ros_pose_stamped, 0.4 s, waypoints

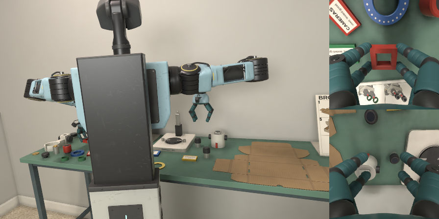R 376 -317 960, 0 0 -100, 34 94 0, 50, tips 19 -33 131, 19 33 131, -19 33 131, -19 -32 131. L 519 347 841, 0 0 -100, 45 89 0, 37, tips 19 26 130, 19 -27 131, -19 -27 131, -19 26 131. Base. Camera -794 -157 1262, 98 2 -20, 1 -100 -7
right_pose: {position: {x: 0.3764, y: -0.3167, z: 0.9603}, orientation: {x: 0.171, y: 0.985, z: 0.000, w: 0.002}}
right_gripper: {position: 0.0496}
right_thumb: {thumb_x: 0.0186, thumb_y: -0.0330, thumb_z: 0.1308}
right_index: {index_x: 0.0186, index_y: 0.0328, index_z: 0.1311}
right_middle: {middle_x: -0.0186, middle_y: 0.0331, middle_z: 0.1308}
right_ring: {ring_x: -0.0186, ring_y: -0.0325, ring_z: 0.1307}
left_pose: {position: {x: 0.5188, y: 0.3473, z: 0.8408}, orientation: {x: -0.233, y: -0.973, z: 0.000, w: 0.000}}
left_gripper: {position: 0.0369}
left_thumb: {thumb_x: 0.0186, thumb_y: 0.0258, thumb_z: 0.1305}
left_index: {index_x: 0.0186, index_y: -0.0273, index_z: 0.1308}
left_middle: {middle_x: -0.0186, middle_y: -0.0267, middle_z: 0.1310}
left_ring: {ring_x: -0.0186, ring_y: 0.0265, ring_z: 0.1308}
base: {forward: 0.0000, left: 0.0000, turn_left: 0.000}

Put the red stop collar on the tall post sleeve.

right_pose: {position: {x: 0.3761, y: -0.3170, z: 0.9603}, orientation: {x: 0.171, y: 0.985, z: 0.001, w: 0.002}}
right_gripper: {position: 0.0495}
right_thumb: {thumb_x: 0.0186, thumb_y: -0.0334, thumb_z: 0.1307}
right_index: {index_x: 0.0186, index_y: 0.0327, index_z: 0.1311}
right_middle: {middle_x: -0.0186, middle_y: 0.0328, middle_z: 0.1308}
right_ring: {ring_x: -0.0186, ring_y: -0.0334, ring_z: 0.1307}
left_pose: {position: {x: 0.5081, y: 0.3355, z: 0.8704}, orientation: {x: -0.233, y: -0.972, z: 0.000, w: 0.001}}
left_gripper: {position: 0.0223}
left_thumb: {thumb_x: 0.0186, thumb_y: 0.0141, thumb_z: 0.1273}
left_index: {index_x: 0.0186, index_y: -0.0081, index_z: 0.1248}
left_middle: {middle_x: -0.0186, middle_y: -0.0065, middle_z: 0.1244}
left_ring: {ring_x: -0.0186, ring_y: 0.0069, ring_z: 0.1250}
